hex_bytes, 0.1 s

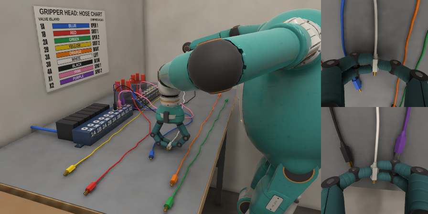R 164 381 1540, -1 100 0, -99 -1 17, 7, tips 0 -12 128, 12 12 130, -12 12 130. L 28 379 723, 1 100 3, 94 1 -35, 7, tips 0 13 129, 12 -11 130, -12 -11 130. Base. Camera 391, 0 32 95, 100 1 0

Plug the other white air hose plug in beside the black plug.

8AF84B7757BE8B6896FFF80080080080080080080080080083979177D8178DB7CAFFF800800800800800800800800800800800800
